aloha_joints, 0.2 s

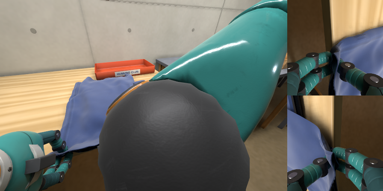R joints 74 34 -96 127 -160 91 111, 375 -39 28, 64 7 -77, -76 -8 -64, 0, tips 0 -8 146, 12 5 146, -12 6 148. L joints 84 42 -110 132 19 -82 -59, 383 94 28, 64 -7 -77, 76 -8 64, 0, tips 0 4 145, 12 -12 146, -12 -10 148. Torso joints 486. Base. Head -20 32. Camera 193 -31 264, 80 -29 -53, -34 -94 0
[1.466, 0.738, -1.913, 2.300, 0.336, -1.432, -1.034, 0.00, 0.000, 0.004, 0.145, 0.012, -0.012, 0.146, -0.012, -0.010, 0.148, 1.289, 0.598, -1.680, 2.221, -2.790, 1.590, 1.943, 0.00, 0.000, -0.008, 0.146, 0.012, 0.005, 0.146, -0.012, 0.006, 0.148, 0.486, 0.000, 0.000, 0.000, -0.348, 0.559]

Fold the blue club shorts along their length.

[1.470, 0.742, -1.910, 2.288, 0.341, -1.418, -1.041, 0.00, 0.000, -0.010, 0.138, 0.012, -0.004, 0.142, -0.012, 0.006, 0.141, 1.293, 0.603, -1.673, 2.211, -2.782, 1.577, 1.934, 0.00, 0.000, 0.024, 0.125, 0.012, -0.019, 0.132, -0.012, -0.022, 0.132, 0.486, -0.005, 0.000, 0.000, -0.349, 0.559]
